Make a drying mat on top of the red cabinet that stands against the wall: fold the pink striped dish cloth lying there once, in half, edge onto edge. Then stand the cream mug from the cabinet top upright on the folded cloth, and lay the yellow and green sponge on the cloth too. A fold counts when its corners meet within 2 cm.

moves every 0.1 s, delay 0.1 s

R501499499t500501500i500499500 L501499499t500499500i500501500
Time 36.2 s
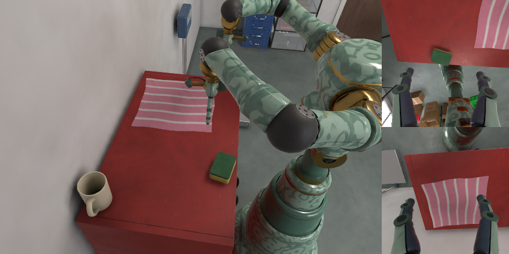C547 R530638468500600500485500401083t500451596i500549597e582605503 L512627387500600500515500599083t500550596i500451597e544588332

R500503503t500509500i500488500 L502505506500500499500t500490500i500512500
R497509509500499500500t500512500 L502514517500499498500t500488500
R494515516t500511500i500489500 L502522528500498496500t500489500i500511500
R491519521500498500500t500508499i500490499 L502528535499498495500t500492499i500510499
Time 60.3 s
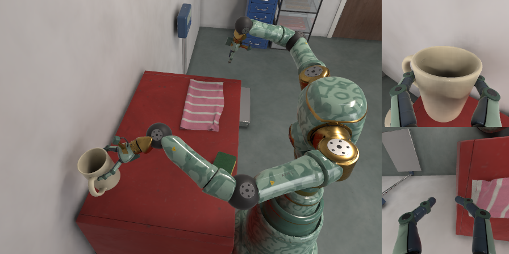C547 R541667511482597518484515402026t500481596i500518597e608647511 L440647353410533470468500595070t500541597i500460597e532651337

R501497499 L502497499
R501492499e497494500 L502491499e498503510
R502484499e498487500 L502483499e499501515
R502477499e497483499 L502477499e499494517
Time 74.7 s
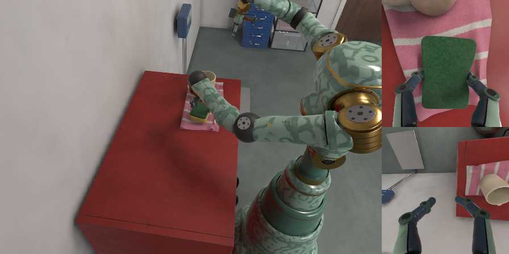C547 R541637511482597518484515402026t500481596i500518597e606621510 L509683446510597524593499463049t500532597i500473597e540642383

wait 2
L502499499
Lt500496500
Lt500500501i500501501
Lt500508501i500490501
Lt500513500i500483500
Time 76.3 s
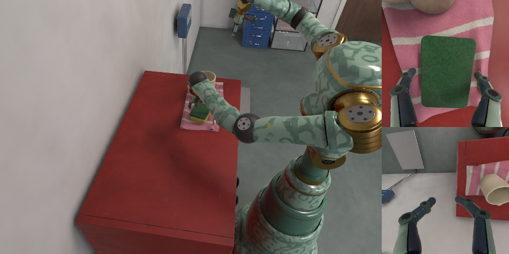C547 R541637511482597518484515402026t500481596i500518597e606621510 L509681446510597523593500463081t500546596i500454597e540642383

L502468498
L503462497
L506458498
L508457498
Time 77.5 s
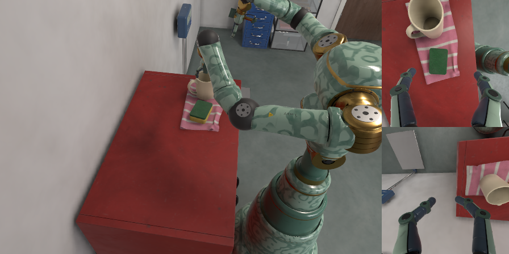C547 R541637511482597518484515402026t500481596i500518597e606622510 L515646445510597523593500463081t500546596i500454597e535627381

hold
hold
hold
hold
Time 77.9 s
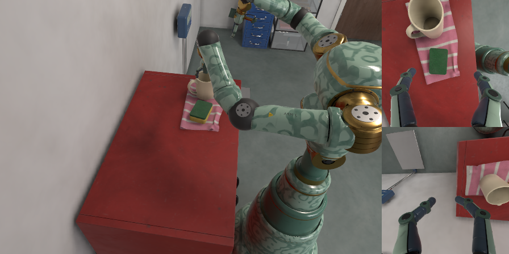C547 R541637511482597518484515402026t500481596i500518597e606622510 L515646445510597523593500463081t500546596i500454597e535627381

hold
hold
hold
hold
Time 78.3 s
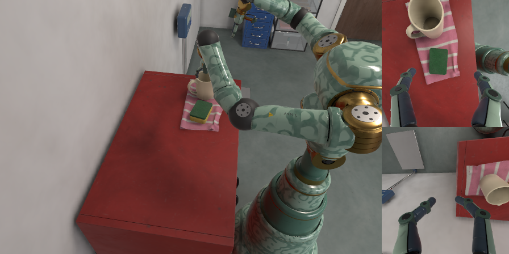C547 R541637511482597518484515402026t500481596i500518597e606622510 L515646445510597523593500463081t500546596i500454597e535627381

done
